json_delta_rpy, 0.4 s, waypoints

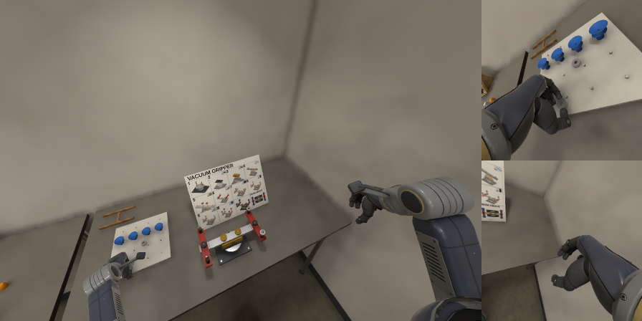R 393 -391 366, 0 0 -100, 92 -39 0, 44, tips 15 18 124, 24 76 125, 6 76 125, -10 40 66, -22 39 59. L 411 457 6, 0 0 -100, -82 -57 0, 11, tips 17 -27 107, 18 -63 108, 6 -44 74, -10 -40 66, -22 -39 60. Base. Camera 119 -6 802, 79 -5 -61, -7 -100 0

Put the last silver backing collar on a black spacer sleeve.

{"right": {"position": {"x": 0.1, "y": 0.3, "z": 0.1}, "rotation": {"roll": 0.0, "pitch": -0.2, "yaw": 0.1}, "thumb": {"thumb_x": 0.1, "thumb_y": 0.0, "thumb_z": 0.0}, "index": {"index_x": 0.0, "index_y": 0.1, "index_z": 0.0}, "middle": {"middle_x": 0.0, "middle_y": 0.6, "middle_z": -0.5}, "ring": {"ring_x": -0.1, "ring_y": -0.1, "ring_z": -0.1}, "little": {"little_x": 0.3, "little_y": 0.0, "little_z": 0.0}}, "left": {"position": {"x": 0.4, "y": -0.2, "z": 10.9}, "rotation": {"roll": -0.2, "pitch": -0.1, "yaw": 0.0}, "grip": 0.00, "thumb": {"thumb_x": 0.1, "thumb_y": -5.4, "thumb_z": -1.9}, "index": {"index_x": 0.8, "index_y": 5.3, "index_z": -1.9}, "middle": {"middle_x": 0.0, "middle_y": -0.1, "middle_z": -4.9}, "ring": {"ring_x": 0.0, "ring_y": 0.0, "ring_z": -4.9}, "little": {"little_x": 1.1, "little_y": -1.0, "little_z": -4.3}}, "base": {"forward": 0.0, "left": 0.1, "turn_left": 0.0}}
